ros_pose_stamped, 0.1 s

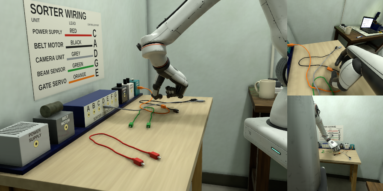R 441 -317 48, 19 -37 -91, -91 -41 -2, 10, tips 24 44 155, 25 89 157, 9 61 105, -14 57 94, -31 56 84. Base. Camera 643 814 303, -10 -97 -20, -99 10 -3
pose: {position: {x: 0.4414, y: -0.3172, z: 0.0478}, orientation: {x: 0.818, y: -0.533, z: 0.186, w: 0.107}}
gripper: {position: 0.0101}
thumb: {thumb_x: 0.0244, thumb_y: 0.0439, thumb_z: 0.1550}
index: {index_x: 0.0246, index_y: 0.0894, index_z: 0.1566}
middle: {middle_x: 0.0092, middle_y: 0.0613, middle_z: 0.1049}
ring: {ring_x: -0.0140, ring_y: 0.0572, ring_z: 0.0941}
little: {little_x: -0.0305, little_y: 0.0555, little_z: 0.0843}
base: {forward: 0.0000, left: 0.0000, turn_left: 0.000}

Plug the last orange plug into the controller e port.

pose: {position: {x: 0.4368, y: -0.3235, z: 0.0333}, orientation: {x: 0.810, y: -0.544, z: 0.183, w: 0.120}}
gripper: {position: 0.0099}
thumb: {thumb_x: 0.0244, thumb_y: 0.0437, thumb_z: 0.1546}
index: {index_x: 0.0243, index_y: 0.0890, index_z: 0.1564}
middle: {middle_x: 0.0092, middle_y: 0.0614, middle_z: 0.1048}
ring: {ring_x: -0.0140, ring_y: 0.0572, ring_z: 0.0936}
little: {little_x: -0.0300, little_y: 0.0556, little_z: 0.0840}
base: {forward: -0.0001, left: -0.0001, turn_left: 0.000}
